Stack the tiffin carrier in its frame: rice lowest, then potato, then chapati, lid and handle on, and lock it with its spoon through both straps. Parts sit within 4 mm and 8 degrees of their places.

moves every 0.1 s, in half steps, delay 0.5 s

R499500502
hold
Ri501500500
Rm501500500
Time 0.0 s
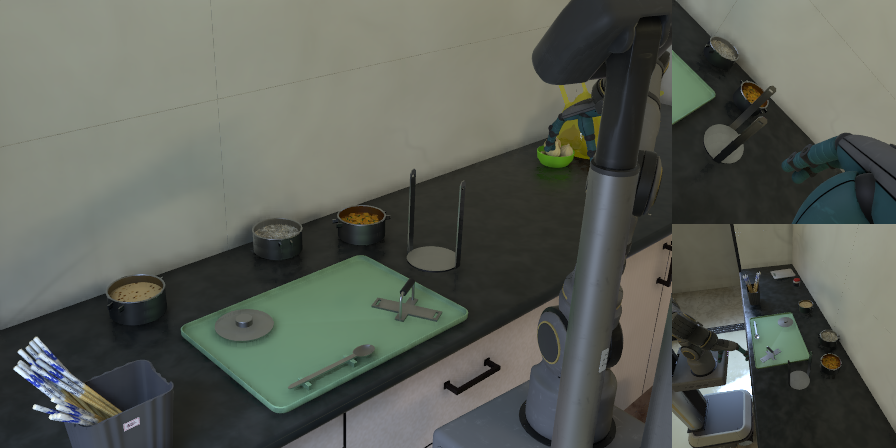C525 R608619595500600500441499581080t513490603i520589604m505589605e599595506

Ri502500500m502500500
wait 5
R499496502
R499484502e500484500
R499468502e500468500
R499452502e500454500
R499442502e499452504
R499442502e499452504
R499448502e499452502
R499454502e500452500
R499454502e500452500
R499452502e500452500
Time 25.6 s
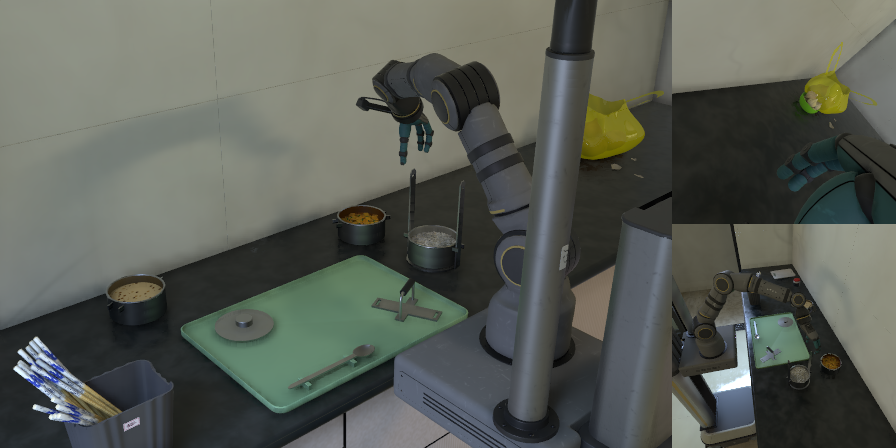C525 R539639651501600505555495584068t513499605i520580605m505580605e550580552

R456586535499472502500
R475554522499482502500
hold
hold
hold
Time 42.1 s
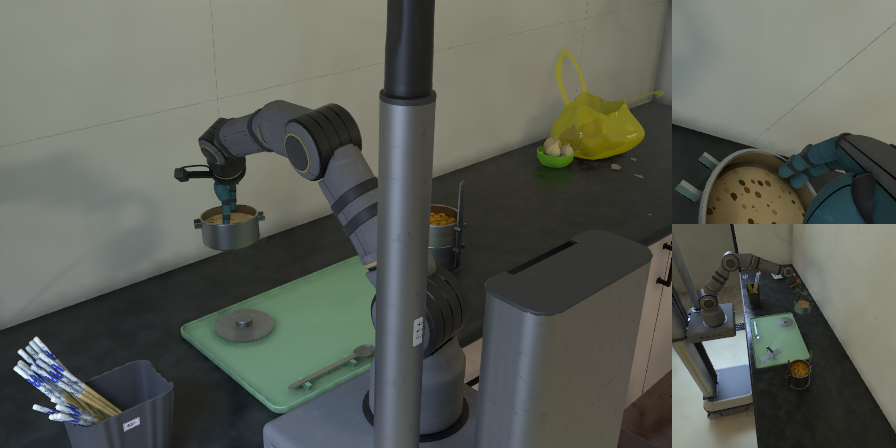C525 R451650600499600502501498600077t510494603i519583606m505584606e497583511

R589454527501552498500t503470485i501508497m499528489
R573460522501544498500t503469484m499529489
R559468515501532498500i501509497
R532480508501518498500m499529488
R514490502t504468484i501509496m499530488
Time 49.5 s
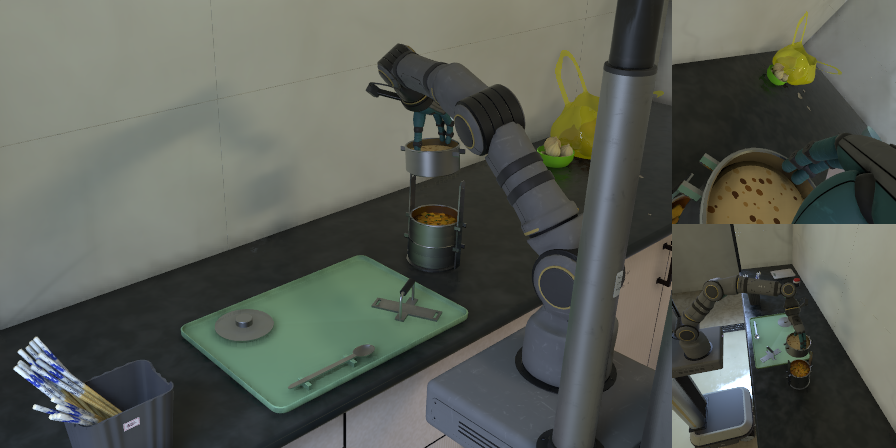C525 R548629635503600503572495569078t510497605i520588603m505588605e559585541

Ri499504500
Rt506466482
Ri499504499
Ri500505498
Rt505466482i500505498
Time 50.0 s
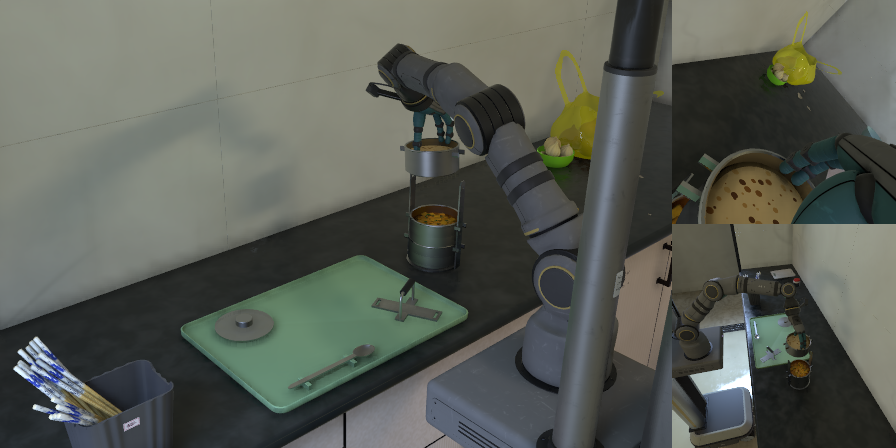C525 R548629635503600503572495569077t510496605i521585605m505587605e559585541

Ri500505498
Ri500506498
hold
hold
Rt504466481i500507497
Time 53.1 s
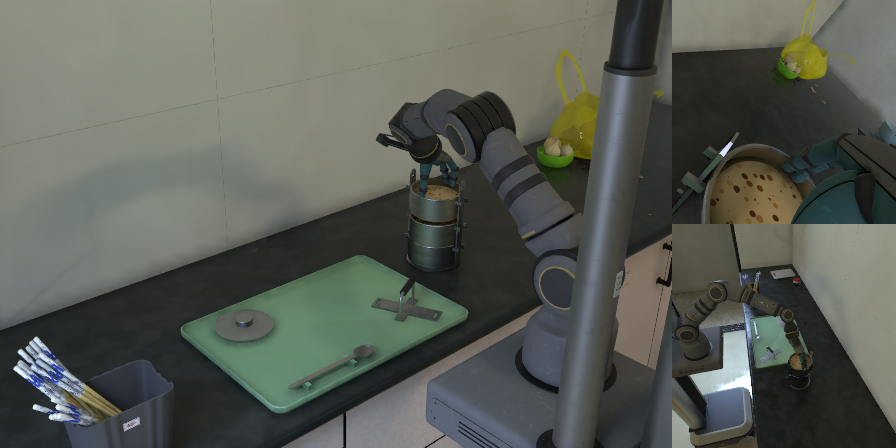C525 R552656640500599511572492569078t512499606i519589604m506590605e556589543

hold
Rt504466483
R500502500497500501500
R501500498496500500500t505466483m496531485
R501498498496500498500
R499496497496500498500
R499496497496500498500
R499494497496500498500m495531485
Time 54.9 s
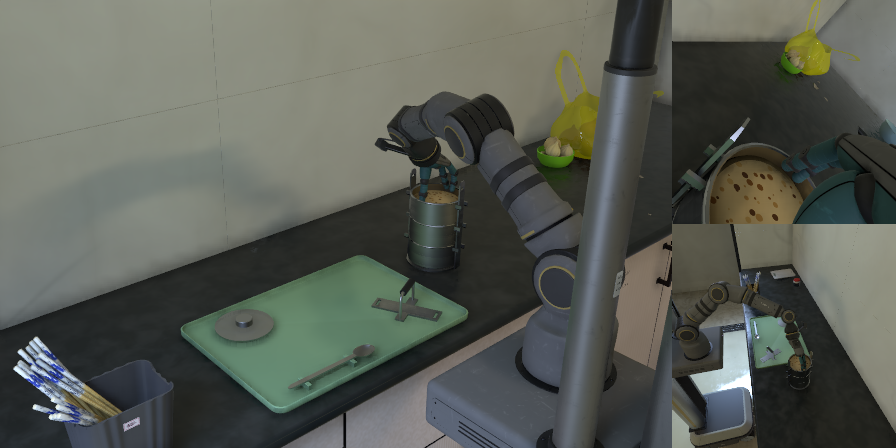C525 R552658640501600508572494569077t513499606i520589604m506590605e555590544

R500502500t499497498i500495501m500496500
Rt500498499i500495501m500495500
R500500500500500500500t500499499i500497500m500494500
Ri500500499m500494500
R500498500500502500500t500494498i500502498m500495500
R500474500t500494499i500503498
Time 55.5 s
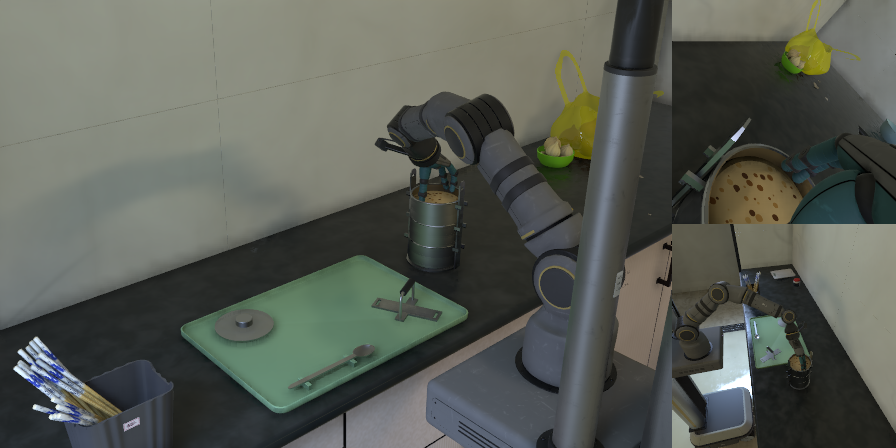C525 R552658640501600508572494569077t513499606i520588605m505590605e555590544

R498442499500498500500i500504498
R495414498t501500500i500505498m500498500
R489404495500494500500t501521501i500498501m500490500
R460430476498484499500t502538497i499489501m500482498
R424468449498468499500t500497499i500504498m500503500
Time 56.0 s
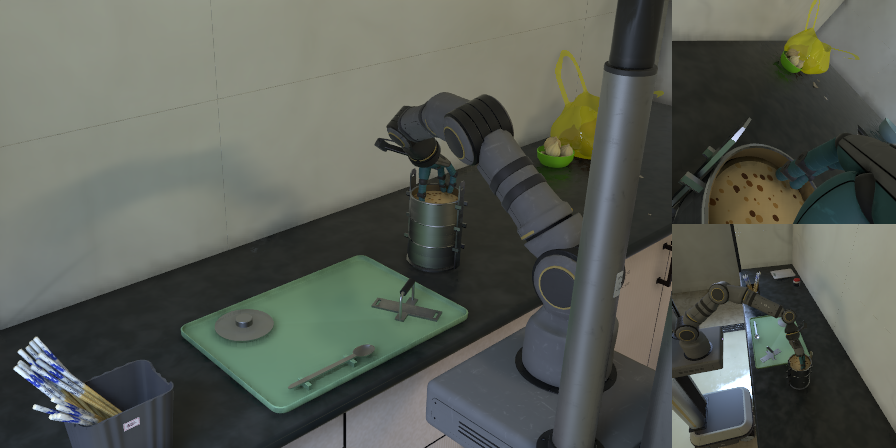C525 R552658640501600508573494568068t513499605i520579607m505582605e555590544

R397510426498454499500i501506497
R386538416498450499500i501507498
R383552413496448500500t499497499i501495499m500498500
R383558413496448500500t500497499i500499500m500501500
R383558415496448500500i500501500
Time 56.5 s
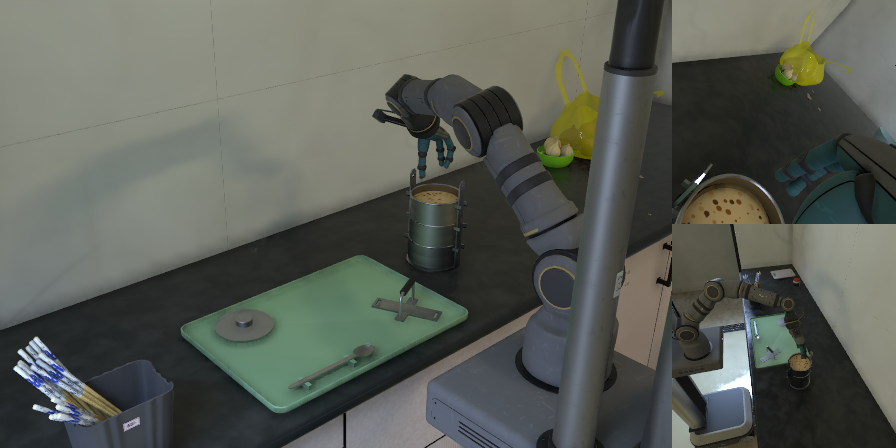C525 R550641638501600508570494572046t513514606i519576608m505571605e558585540

R385558418496448498500
R385558420496448498500
R383558419496450498500
R381556418498450499500
R379556418497448501500
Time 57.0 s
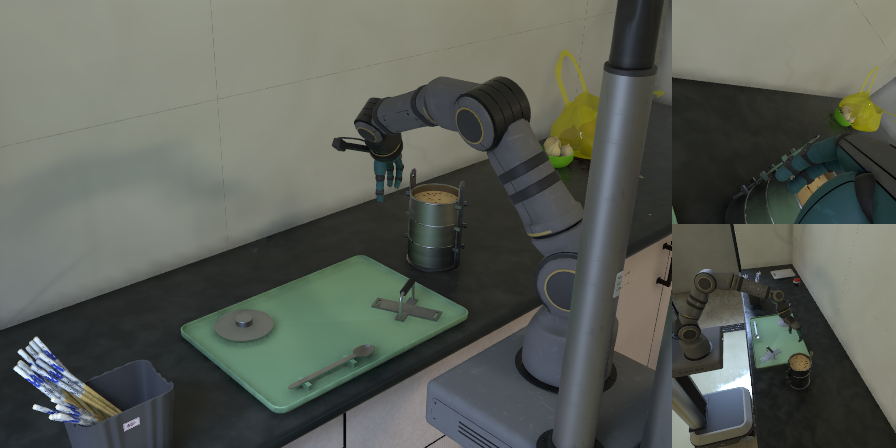C525 R523649619499600506536495593062t513502605i520577605m505577605e557579528

R382556417497448501500
R384556417498448499500
R384556416498448499500
R385556418498450499500
R402548430498458499500
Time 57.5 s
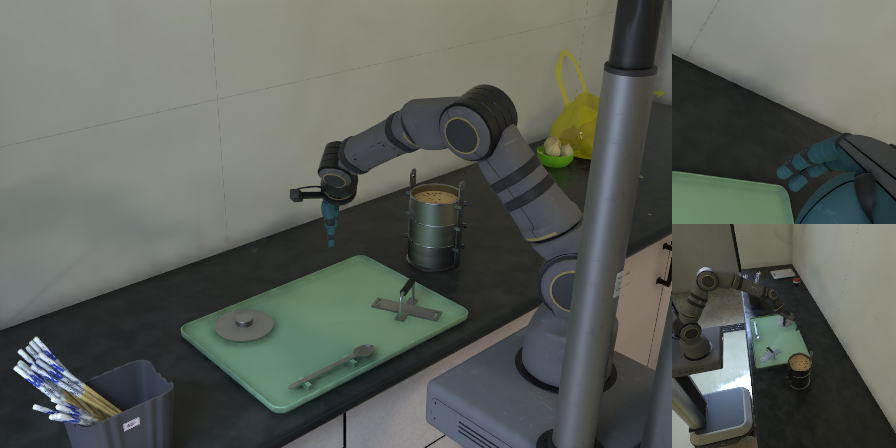C525 R496663599499600503495497600068t513499604i520580606m505580605e551581523

R425536447498466499500
R457520470497480501500
hold
R498502499499498502500
hold
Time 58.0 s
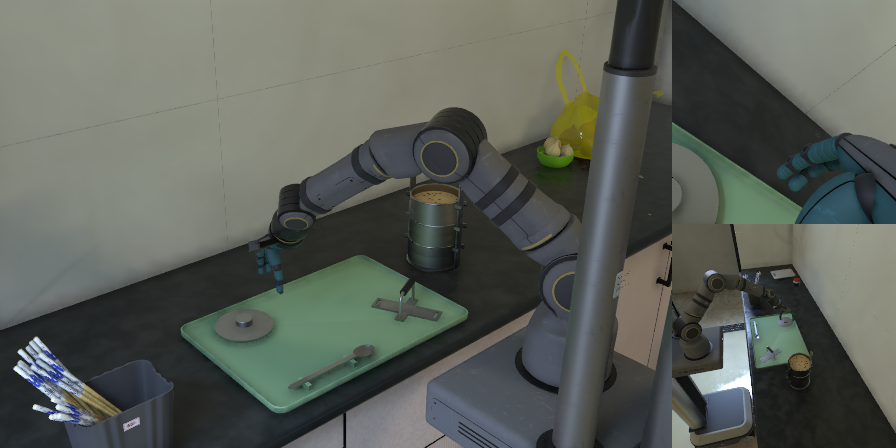C525 R468676579500600501454499589068t513499604i520580606m505580605e541590522

hold
R501498503
hold
R501504503t500505500i500496500m500495500
R502520501t500506500i500491500
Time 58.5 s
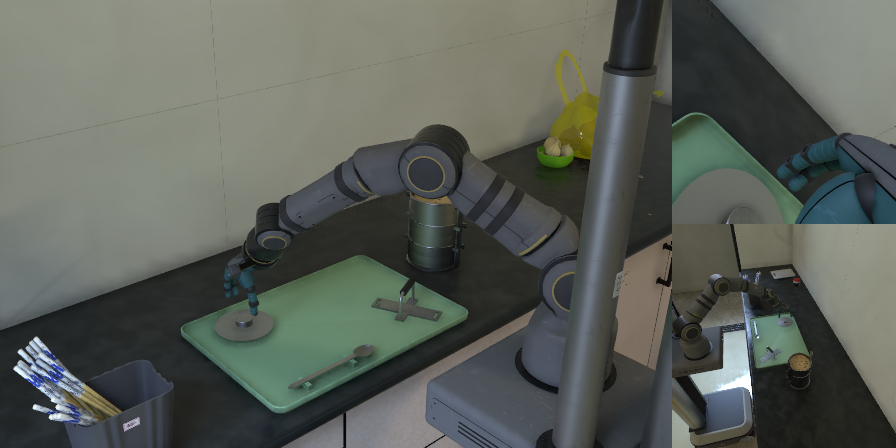C525 R458681571500600500441500581068t513499604i520580606m505580605e537595523

R500534500t500506500i500496500m500495500
R500540500t500506500i500496500m500495500
R499538502t500503500i500500499m500499500
R501530503t500507500i500496500m500497500
R501520503t500501500i500498500
R502510501t500505500i500497500m500497500
Rt500499500i500499500m500499500
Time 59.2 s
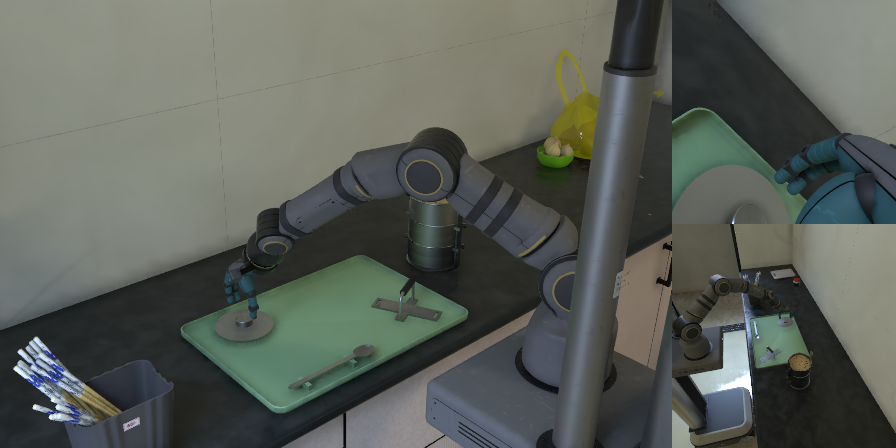C525 R458685571500600500441500581058t513504604i520573606m505575605e536597523

hold
Ri500501500
hold
Rt500505500i500495500m500496500
Rm500495500
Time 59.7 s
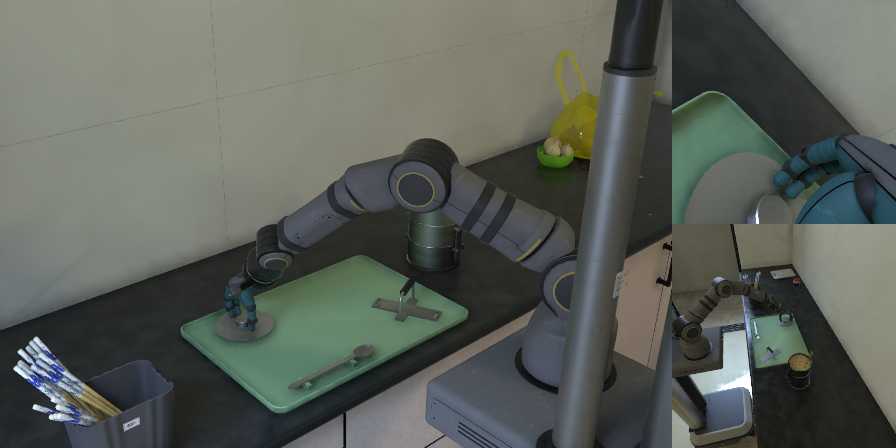C525 R457691571500600500441500581049t513509604i520570605m505571605e533600523

Ri500495500
Rt500504500i500495500m500495500
R501498503t500504500i500495500m500495500
R501490503t500504500i500495500m500495500
R504474506t500504500i500495500m500495500
R513448510t499504500i500495500m500495500
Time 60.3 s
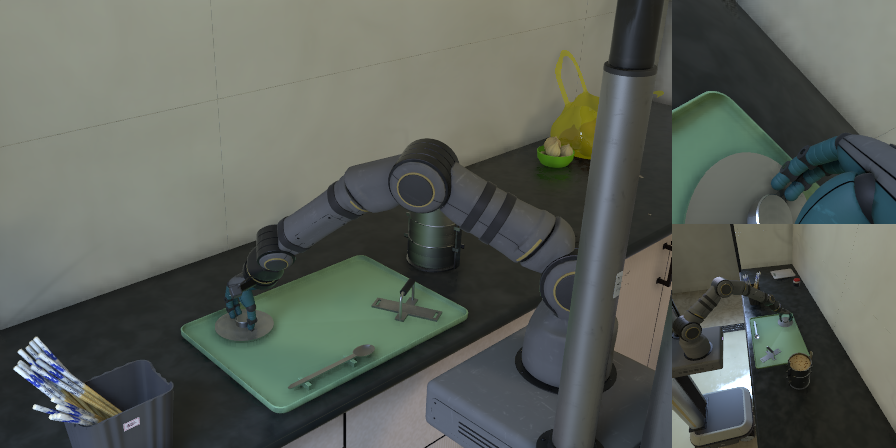C525 R457691571500600500441500581043t513512604i520566605m505568605e533600522

R530434522t499504500i500495500m500495500
R556430541t500504500i500495500m500495500
R581438558t500504500i500495500m500495500
R597444567t500505500i500495500m500495500
R603446568t500505500i500495500m500495500
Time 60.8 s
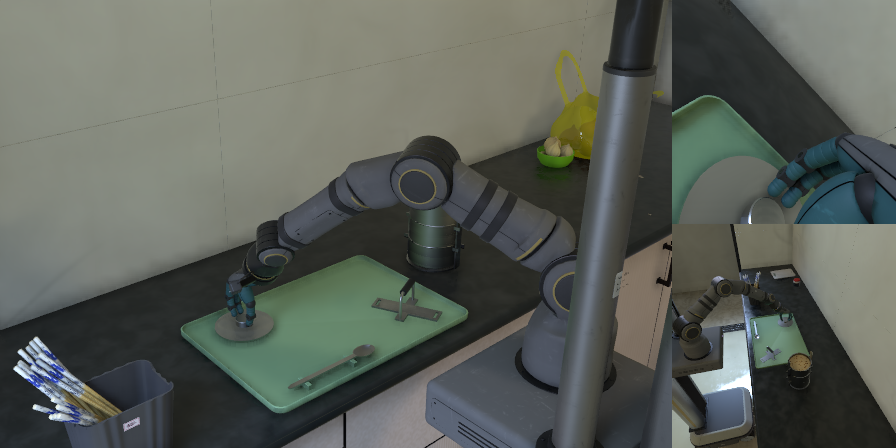C525 R458688572500600500441500581031t513517605i520559605m505561605e534599523

R603444568t500505500i500495500m500495500
R603442568t500505500i500494500m500495500
R604440571t500505500i500494500m500495500
R603442572t500505500i500494500m500495500
R601442574t500505500m500495500
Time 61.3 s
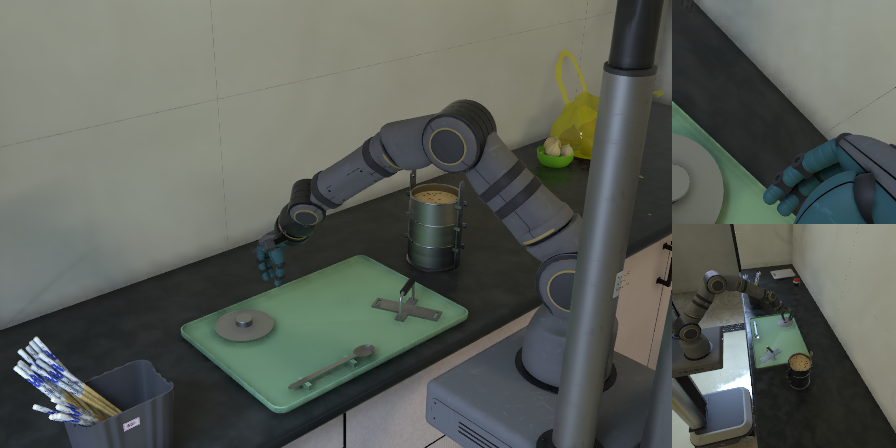C525 R473674583499600500441499581017t513523605i520552605m505554605e546587527

R600446571t500505500m500495500
R600446571t500505500
R601446569t500502499i499498499m500499499
R603446568t501509497i499495498m500496498
R603446568t501514494i498493497m500494496e553498513
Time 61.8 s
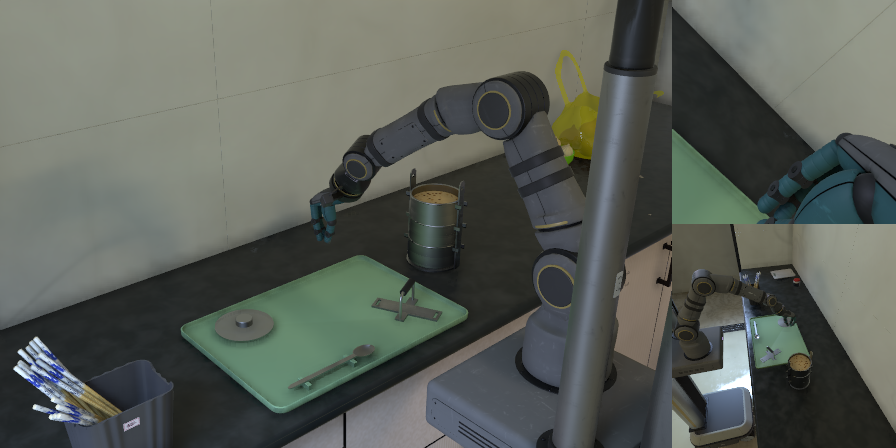C525 R498660600499600500441499581002t513530605i520544606m505546605e564577532

R605450569t502516494i498493497m499493497
R606456571t502515494m499494497
R603468572
R596482569
R579494557i497493497
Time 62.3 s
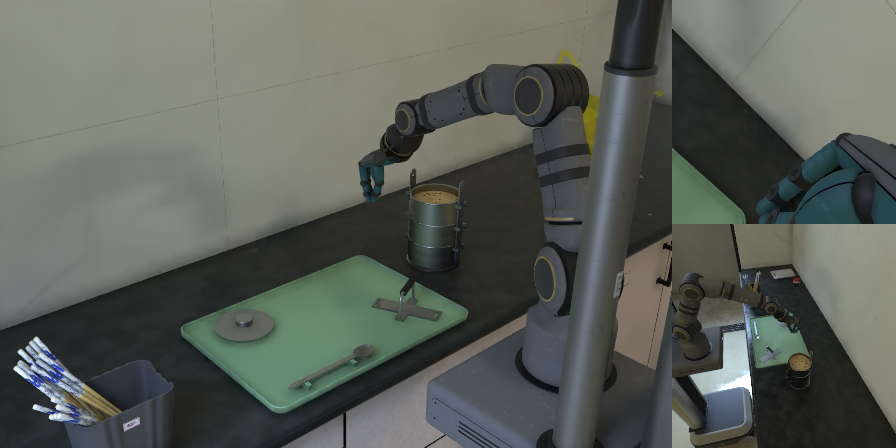C525 R521647616499600500441499581000t513535604i520541605m505542604e579574535

R556502541
R530502520
hold
hold
hold
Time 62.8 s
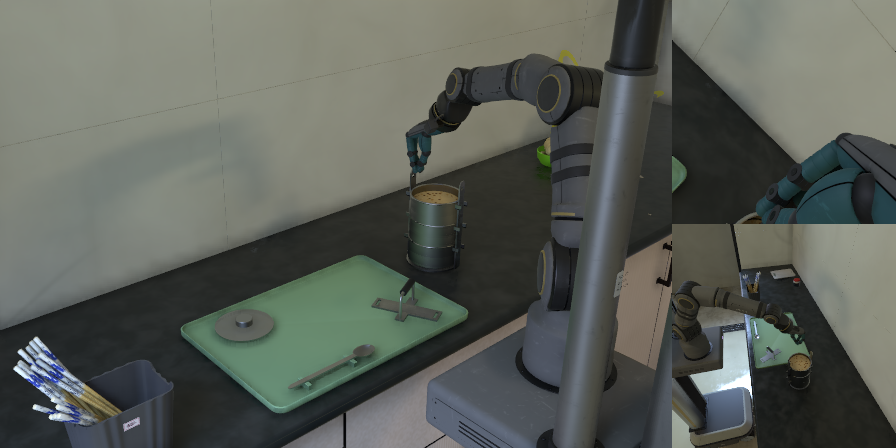C525 R545639632499600500441500581000t513538603i520541605m505541604e589576540

R474512484t501510495i498494497m500496497
R446524463t501497500i501505501m501507501
R411540440t500479502i502521502m501521502
R391548425t500471501i502525501m501524501
R377554417i500521499m500521500
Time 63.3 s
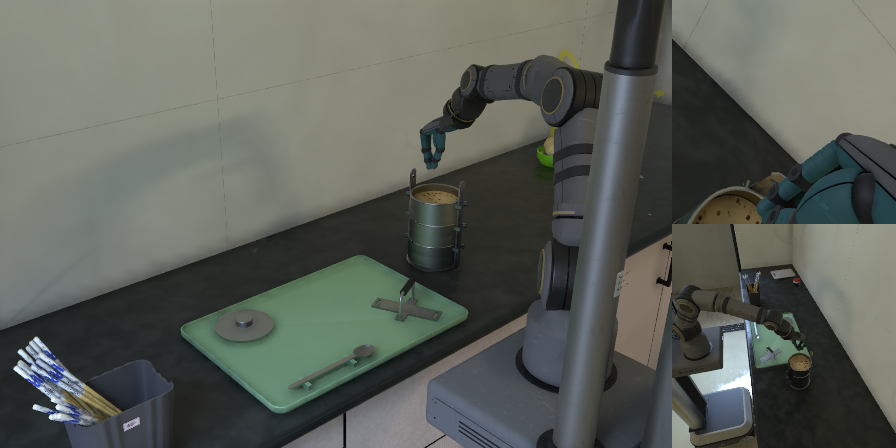C525 R550639636500600500441500581000t513538603i520541605m505541604e591578543

R374552415i498513498m499513499
R373552417
R376552419m500503500
R378554419i500501500
R378554419
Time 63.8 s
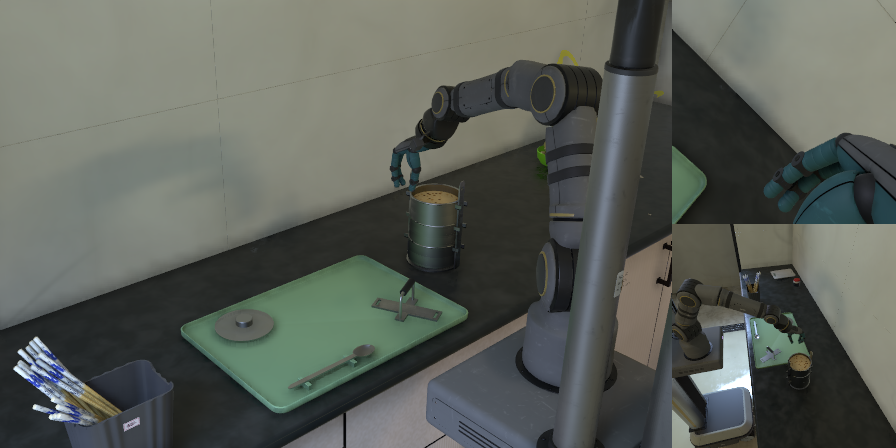C525 R533647624500600500441500581031t513517605i522562607m506561606e586576540

R376554419
R379554418
R381554418
R381552418
R378554419e416556471
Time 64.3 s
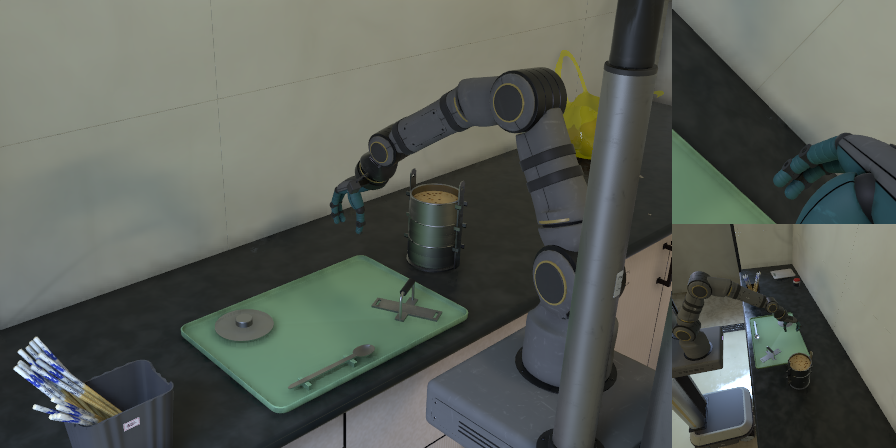C525 R504660605500600500441500581050t513508604i520571605m506571605e571576535

R381554423
R402546434
R429532448
R463516470
R486506487
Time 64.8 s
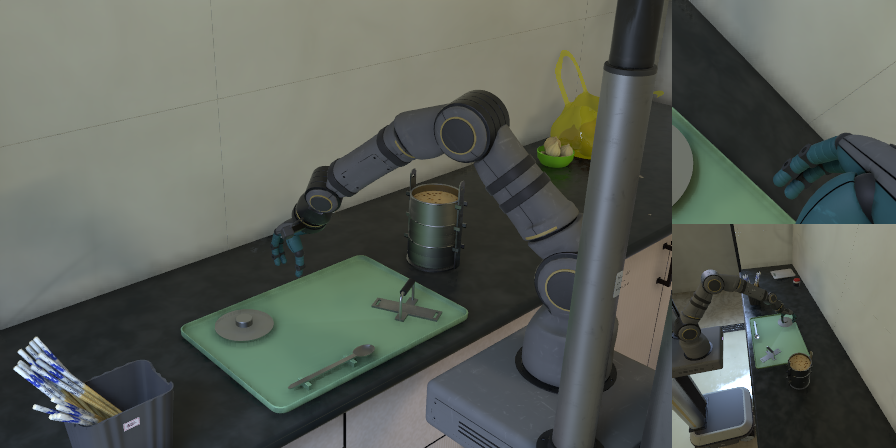C525 R476673585500600500441500581050t513508604i520571605m506571605e550583528

hold
hold
hold
hold
hold
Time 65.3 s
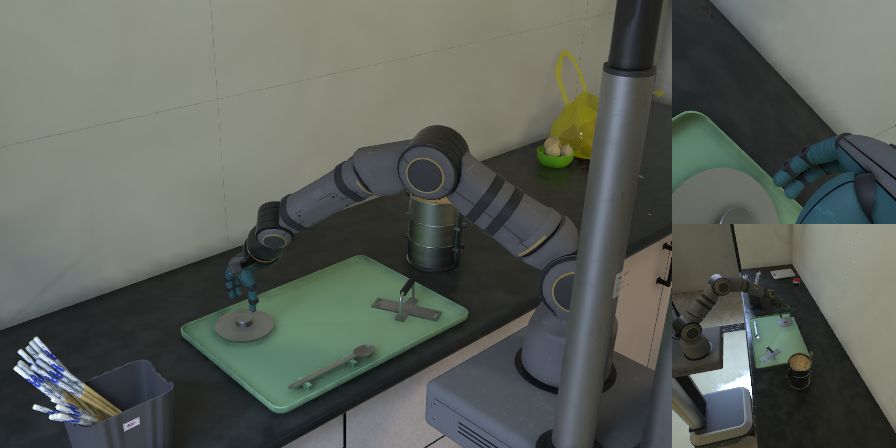C525 R458681572500600500441500581050t513508604i520571605m506571605e537595523

R501498503
R503496503
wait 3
R500514500
R501530498
R501540498
R502538501
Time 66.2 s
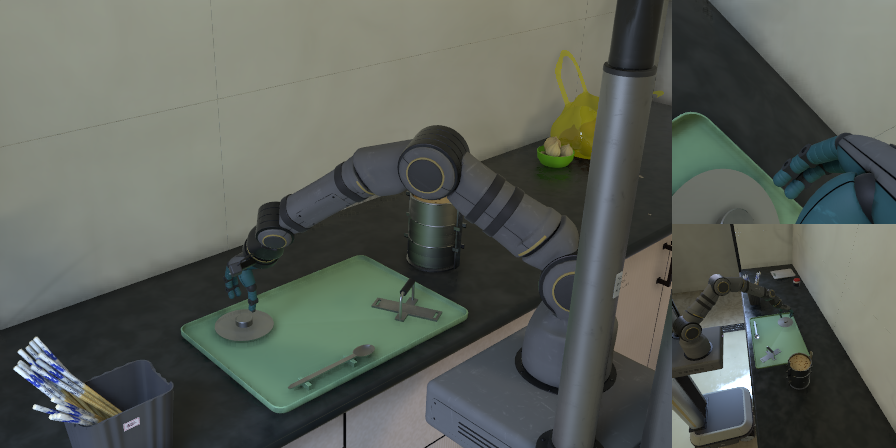C525 R458681572500600500441500581050t513508604i520571605m506571605e537595523

R502530501
R502524501
hold
R502506501
hold
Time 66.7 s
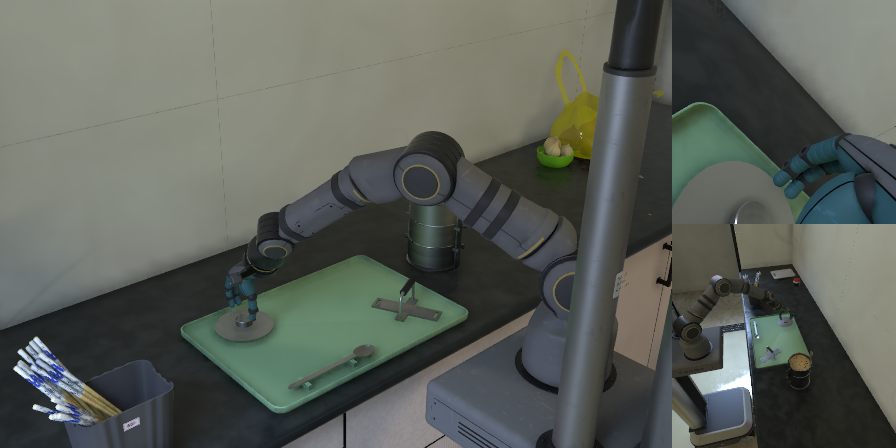C525 R458687572500600500441500581050t513508604i520571605m506571605e535597522

hold
hold
Rt500506500i500495500m500495500
hold
Ri500495500m500495500
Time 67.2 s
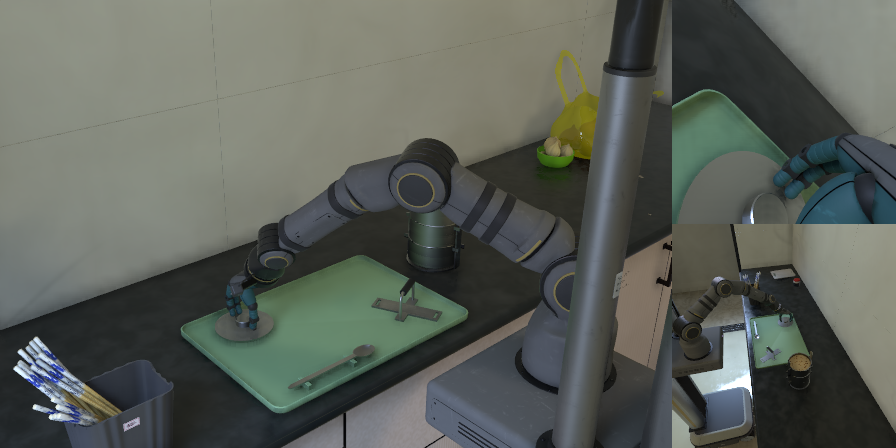C525 R458691572500600500441500581050t513508604i520571605m506571605e533600522

Rt500504500i500495500m500495500
Rt500504500i500495500m500495500
Rt500504500i500495500m500495500
Rt500504500i500495500m500495500
Rt500499500i500495500m500495500
Ri500495500m500495500
Ri500499500m500495500
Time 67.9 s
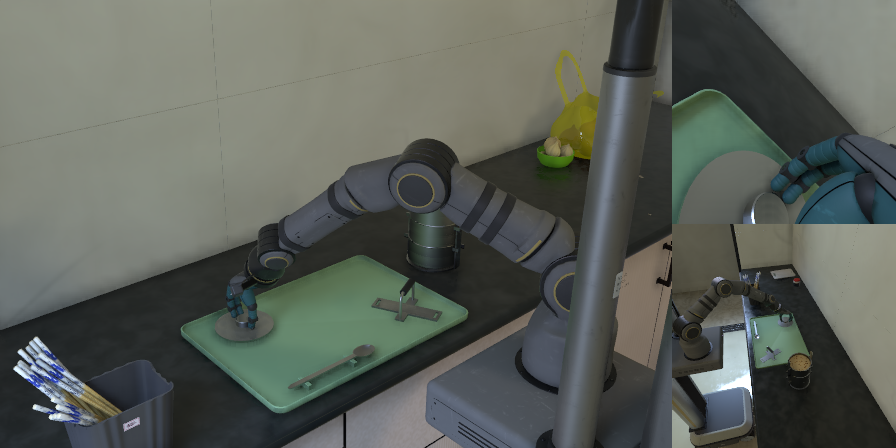C525 R458691572500600500441500581038t513514604i520565605m506565605e533600522

Ri500501500m500495500
Rm500495500
Rt500505499i500497499m500499499
Rt501513498i499493498m499497498
R502494501t501518496i499491498m499495497
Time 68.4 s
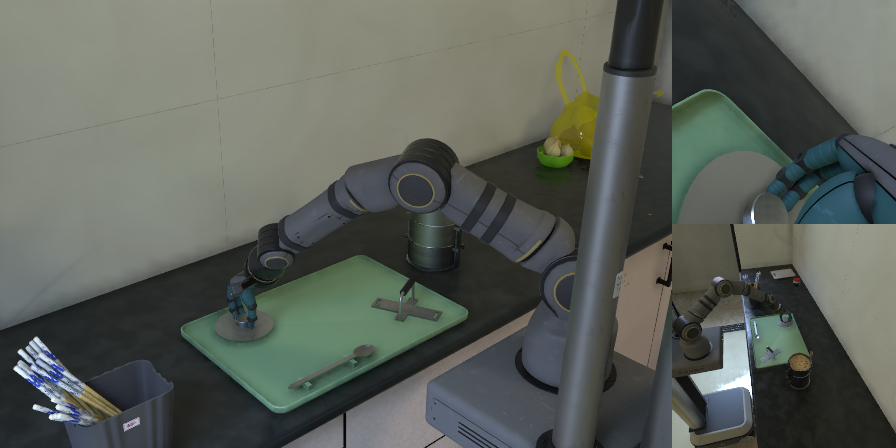C525 R458691572500600500441500581029t513516604i520558605m506557605e533600522

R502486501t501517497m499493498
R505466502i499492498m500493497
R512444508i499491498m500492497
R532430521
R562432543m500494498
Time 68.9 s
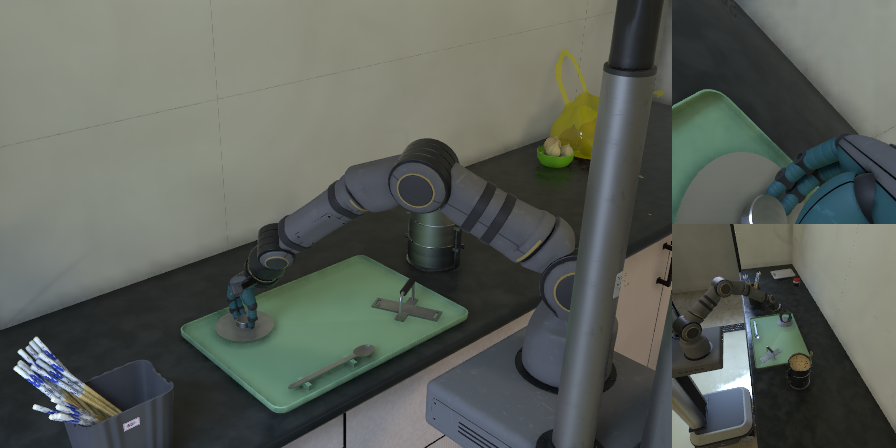C525 R458691572500600500441500581027t513516604i520556605m505554605e533600522

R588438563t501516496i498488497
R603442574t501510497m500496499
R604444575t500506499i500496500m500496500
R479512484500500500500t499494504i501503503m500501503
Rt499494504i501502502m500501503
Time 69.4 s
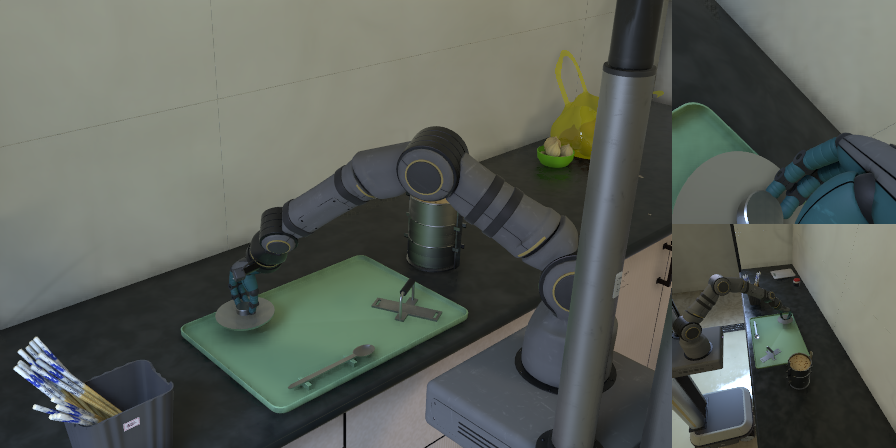C525 R460682573500600500441500581022t513519604i520557605m505551604e537594523

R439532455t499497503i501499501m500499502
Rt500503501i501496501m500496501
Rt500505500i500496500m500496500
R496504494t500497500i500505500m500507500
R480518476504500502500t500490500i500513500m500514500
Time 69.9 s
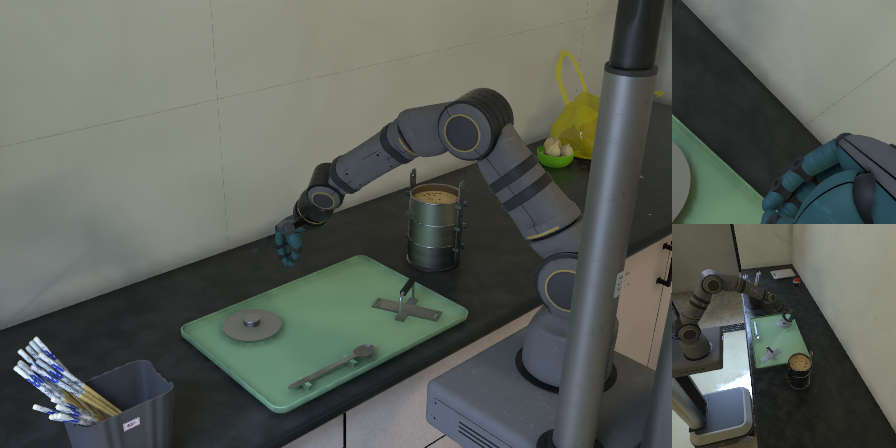C525 R477671586499600500441499581000t513534602i519546604m505545603e550584528

R465528460505500502500t500484500i500517500m500518500
R457532454506500505500t500482500i500519500m500519500
R462526463t500484500i500515500m500515500
R477516479504500502500
R493506492502500501500
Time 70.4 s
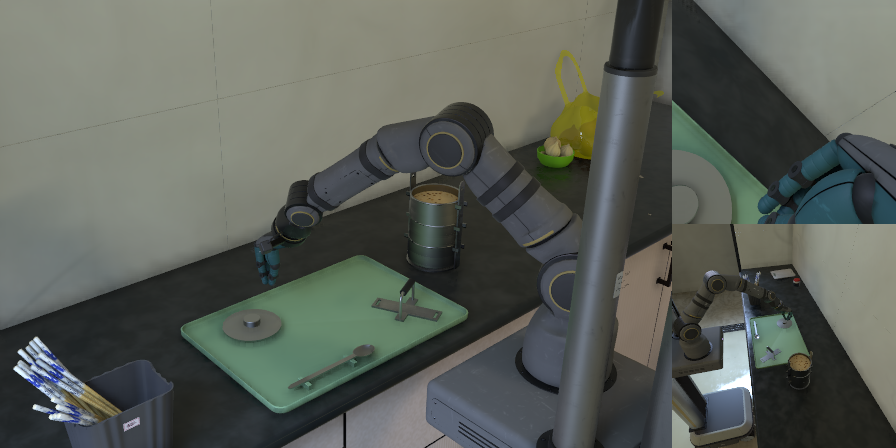C525 R470675580499600500441499581000t513532605i520545605m505544605e544587525

hold
hold
hold
R504516502
R504534502
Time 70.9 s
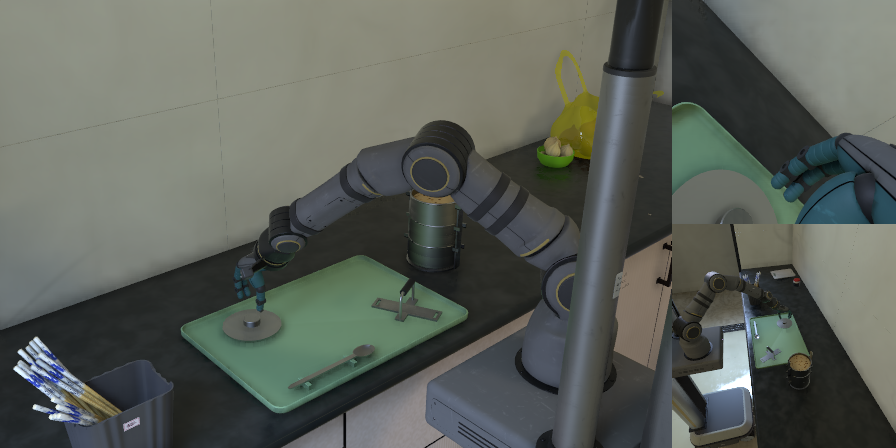C525 R461681572497600504441495581046t513510605i520569606m505569605e537592518

R502544501
R499540502
R501532503
R501524503
R500512500
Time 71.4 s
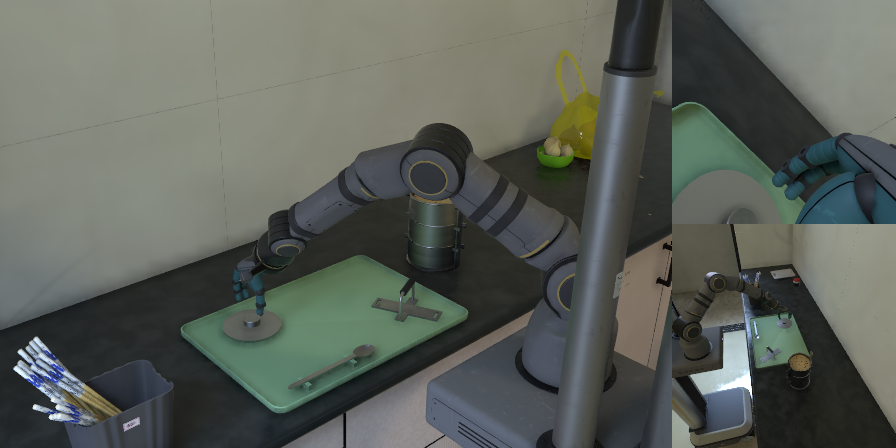C525 R461683571497600504441495580049t513508605i520570606m505570605e537593517

hold
hold
R502506501499500497500t501503500i500499500m500497500
R502506501497500497500t501505500i500497500m500495500
R501506503495500496500t501505500m500495500
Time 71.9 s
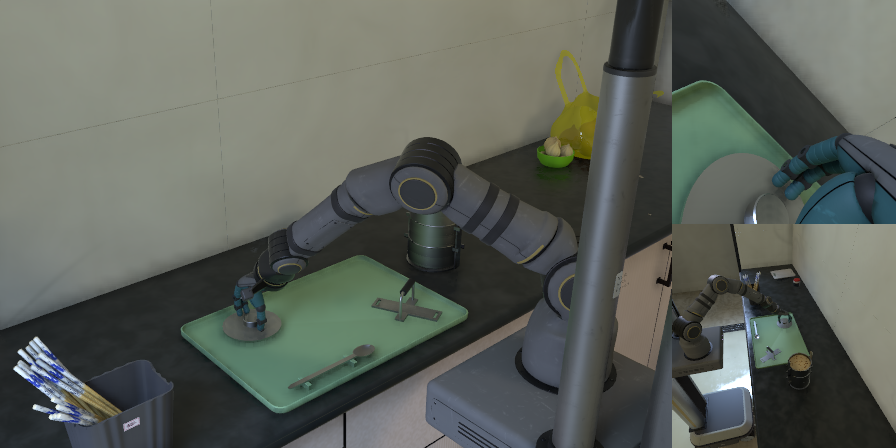C525 R461691572497600504441494580050t512508605i520570606m505570605e533598517

R501504503495500498500t500505500i500496500m500495500
R500504504495500498500i500495500m500495500
R501502503495500496500t500505500i500494500m500495500
Rt500505500i500493499m500495500
Rt500504500i500493499m500495500
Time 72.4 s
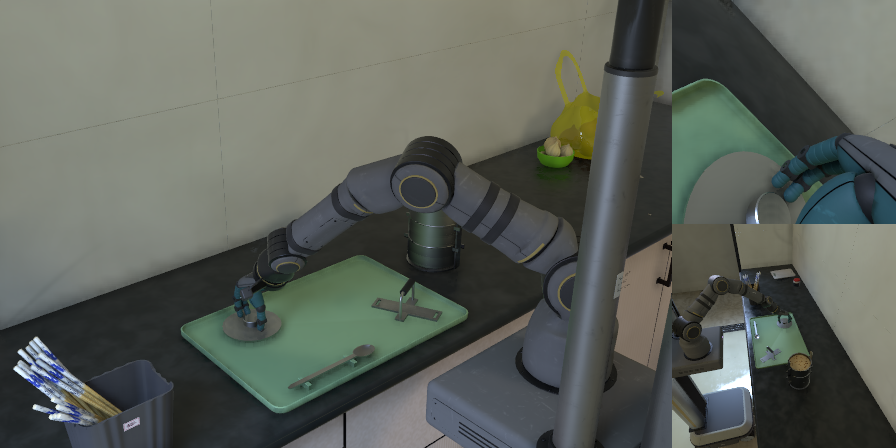C525 R461691571498600503441497580046t512509605i520569606m505567605e534598518

R502504501498500499500t500504500i500493500m500495500
Rt500499500i500495500m500495500
Ri500495500m500495500
Ri499494500m500495500
Ri499494500m500495500
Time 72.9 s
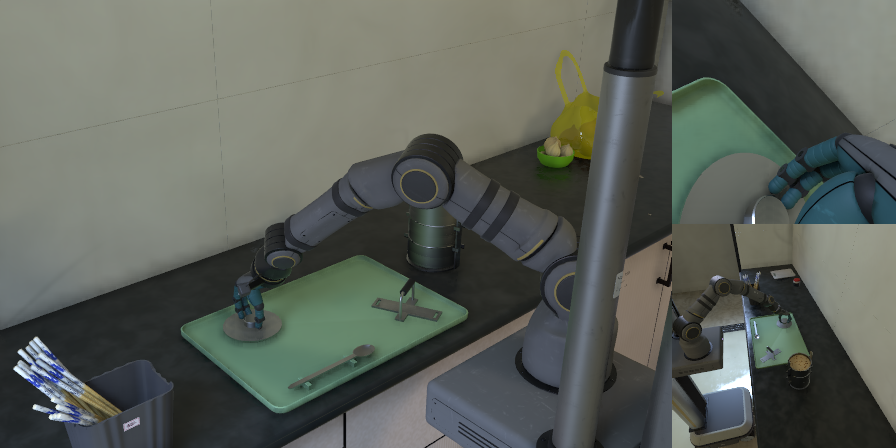C525 R461691572501600500441501580033t512515605i520562606m505561605e534598521

Ri500493500m501500500
Rt500504500i500498500m500499500
Rt501512498i499496498m500497498
Rt501519496i498493497m500493497
Rt502523495i498490496m500491496
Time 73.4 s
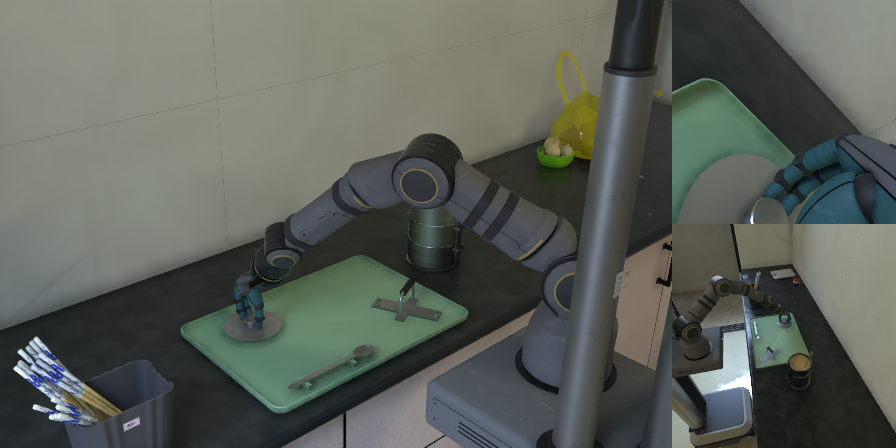C525 R461691572500600500441501580028t512513605i520555606m505554605e534598522

Rt502521495
Ri499490497
hold
R503502499
R503496499
R502484501
R506460505
R518438514
R546428534
R575432553
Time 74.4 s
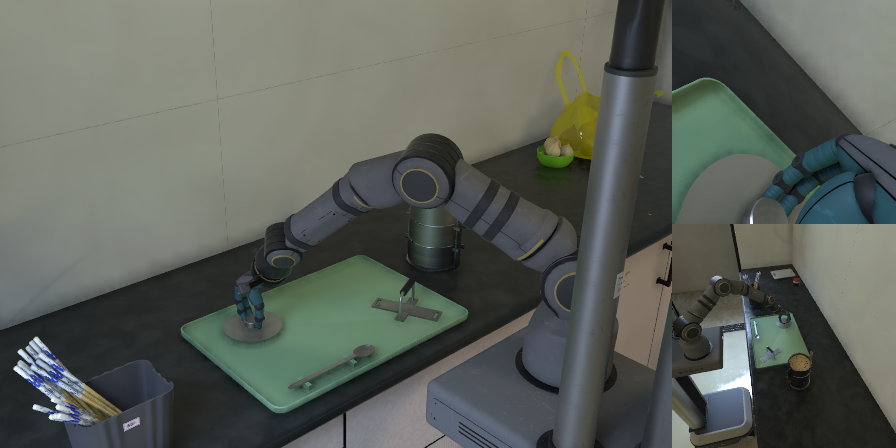C525 R461691572501600499441501581025t513515604i520553605m506553605e534598522

R593438566
R600442571
R600444571
R600444571
R599442573
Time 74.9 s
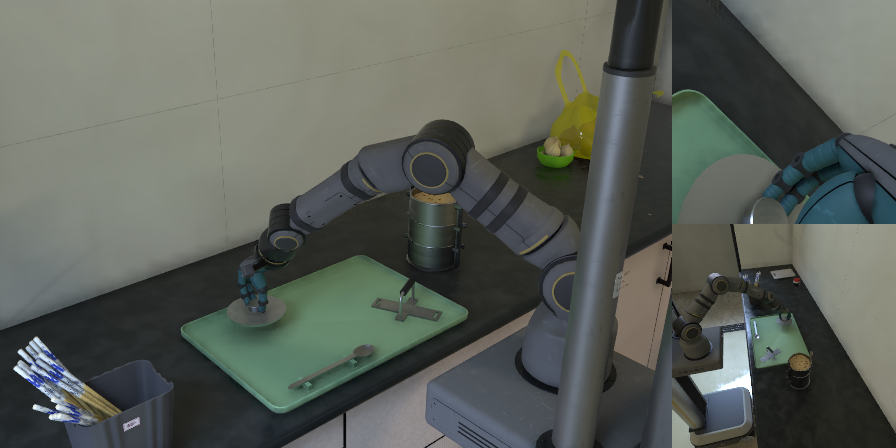C525 R464681574501600499441501580025t513515604i521553605m506553605e540592523

R599442573
R599444573
R599444573
R597444572
R595442571
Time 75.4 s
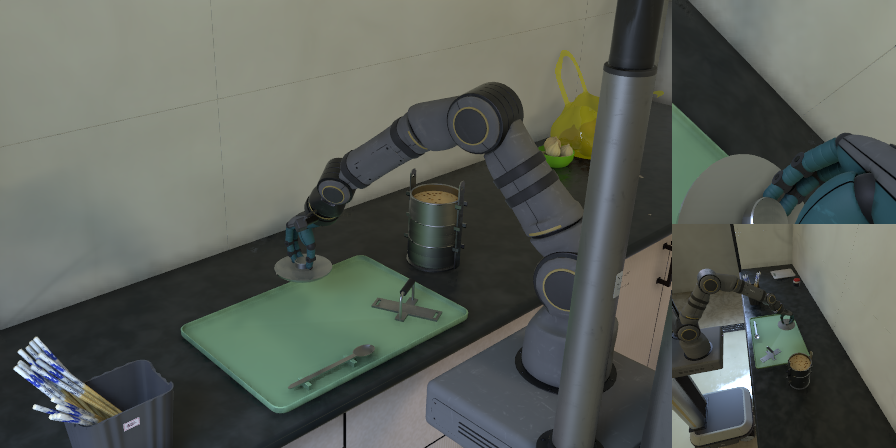C525 R487668590501600499441501580025t513515604i521553605m506553605e557580529

R593442570500500500500
R595440571
R597444572
R600450575
R600466575e540516533
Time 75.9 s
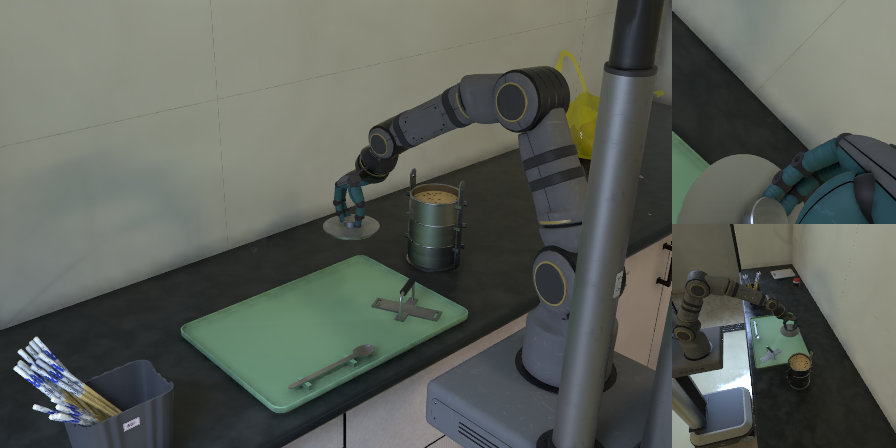C525 R510654607501600499441501581025t513515604i521553605m506553605e573575534

R595482571
R582496561
R565502546502500501500
R536502527
hold
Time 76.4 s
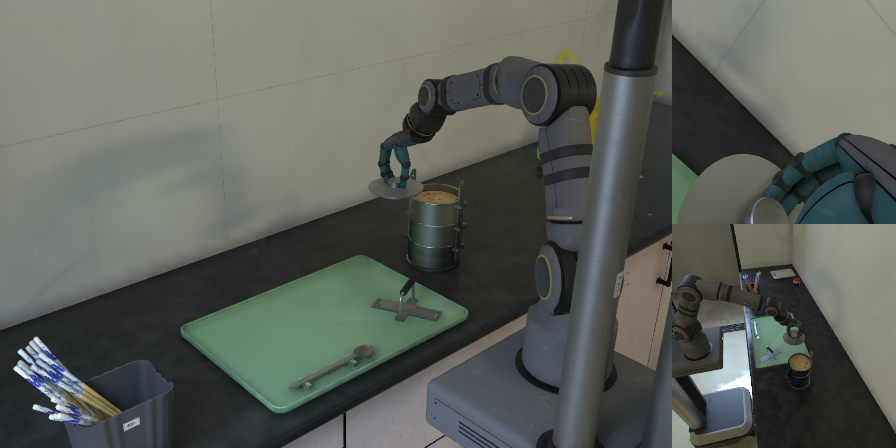C525 R532641624501600499441501580025t513515604i521553605m506553605e583575537

R501500503
R500500500500502500500
hold
hold
hold
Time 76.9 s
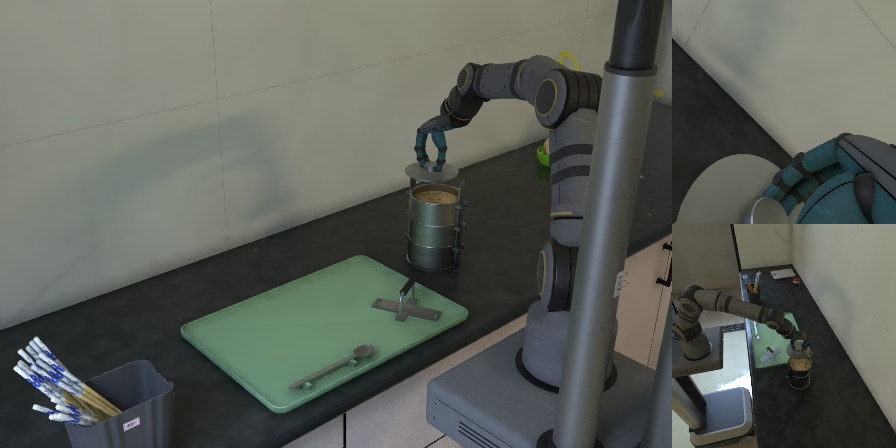C525 R550639637500600500441501580025t513515604i521553605m506553605e589579544

hold
R498500499
R496500498
hold
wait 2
R503514503502500501500
